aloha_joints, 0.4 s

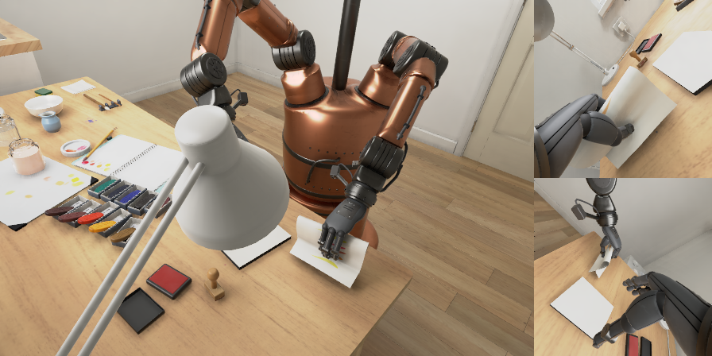R joints 27 36 10 78 13 41 -70, 580 -318 158, 0 3 -100, 81 59 2, 81, tips 13 -10 103, 18 89 104, 3 90 105, -11 90 102. L joints -15 78 8 49 -11 16 -23, 679 -138 47, 14 -12 -98, -74 64 -18, 0, tips 13 -36 102, 18 -47 105, 4 -49 104, -10 -46 102. Torso joints 24. Camera 1192 -293 594, -81 3 -58, 2 100 3
[-0.262, 1.364, 0.139, 0.859, -0.199, 0.284, -0.408, 0.00, 0.013, -0.036, 0.102, 0.018, -0.047, 0.105, 0.004, -0.049, 0.104, -0.010, -0.046, 0.102, 0.472, 0.630, 0.168, 1.359, 0.231, 0.719, -1.217, 1.00, 0.013, -0.010, 0.103, 0.018, 0.089, 0.104, 0.003, 0.090, 0.105, -0.011, 0.090, 0.102, 0.024]

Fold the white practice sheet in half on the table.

[-0.075, 1.401, 0.430, 1.039, -0.309, -0.113, -0.592, 0.00, 0.013, -0.041, 0.101, 0.017, -0.043, 0.103, 0.004, -0.049, 0.104, -0.010, -0.044, 0.102, 0.352, 0.915, 0.185, 0.963, 0.160, 0.897, -1.241, 1.00, 0.013, -0.010, 0.103, 0.018, 0.089, 0.104, 0.003, 0.090, 0.105, -0.011, 0.090, 0.102, 0.024]
